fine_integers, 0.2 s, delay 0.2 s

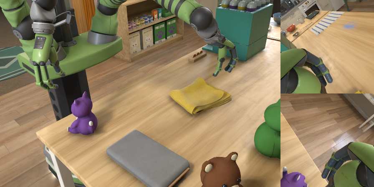R 544 -353 218, -12 23 -97, 43 -87 -26, 43, tips 15 12 146, 23 69 144, 7 70 144. L 818 206 115, 0 0 -100, -27 -96 0, 51, tips 14 -8 146, 23 -74 144, 6 -74 144. Camera 1297 -665 613, -64 56 -53, 69 72 -6
54449,-35341,21799,-28100,-6556,899,4286,1492,1171,14627,2299,6909,14363,657,7004,14375,81761,20557,11536,-31102,4265,14,5062,1437,-815,14641,2343,-7392,14424,633,-7361,14371

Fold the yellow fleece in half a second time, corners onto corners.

54454,-35344,21794,-28095,-6558,898,4322,1499,1162,14629,2316,6965,14442,652,7038,14364,82205,19046,11061,-31035,3707,-627,6312,1537,85,14491,2343,-8242,14424,633,-8261,14371
